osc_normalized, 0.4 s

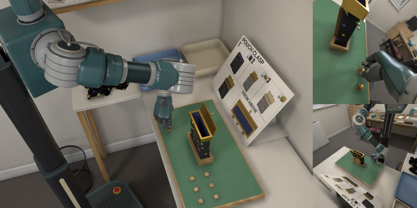R 394 -109 63, 0 0 -100, -68 -73 0, 4, tips 15 37 124, 24 57 126, 6 56 126, -10 41 57, -22 41 52. Base. Camera -58 -823 1066, 34 61 -72, 82 -57 -9

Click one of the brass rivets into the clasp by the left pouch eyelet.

[-0.003, 0.002, 0.115, 0.000, 0.000, 0.000, 1.00, 0.000, -0.007, 0.000, 0.000, 0.000, 0.000, -0.004, 0.007, 0.003, -0.001, 0.008, -0.003, 0.000, 0.000, 0.000, 0.000, 0.000, 0.000]
